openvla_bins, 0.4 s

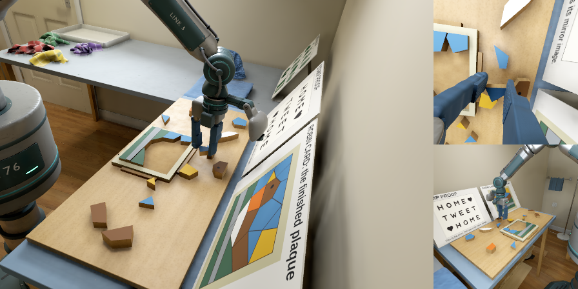R -18 15 801, -9 81 58, 88 34 -34, 35. Camera 554, 9 -81 -58

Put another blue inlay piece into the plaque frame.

121 125 131 138 50 72 94
